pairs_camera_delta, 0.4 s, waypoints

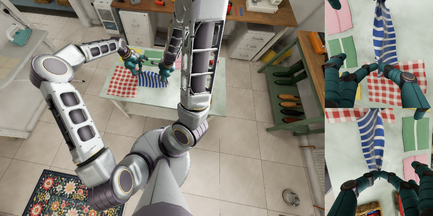R 12 -296 1056, -11 9 99, 25 -96 12, 0, tips 0 -15 231, 37 124 232, 0 14 235, -37 124 232. L -211 -349 1079, 21 18 96, -25 96 -13, 0, tips 0 14 231, 37 -124 233, 0 -14 233, -37 -124 233. Camera 1041, 0 -36 -93

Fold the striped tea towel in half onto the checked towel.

R: position x=+6 y=-40 z=-41 rotation rx=+6.9 ry=+2.4 rz=-0.6 thumb thumb_x=+0 thumb_y=+24 thumb_z=-12 index index_x=+0 index_y=+0 index_z=+0 middle middle_x=+0 middle_y=-38 middle_z=-21 ring ring_x=+0 ring_y=+0 ring_z=+0 | L: position x=+6 y=-39 z=-41 rotation rx=+6.9 ry=+1.9 rz=-0.7 thumb thumb_x=+0 thumb_y=-14 thumb_z=-6 index index_x=+0 index_y=+1 index_z=+0 middle middle_x=+0 middle_y=+21 middle_z=-9 ring ring_x=+0 ring_y=+1 ring_z=+0
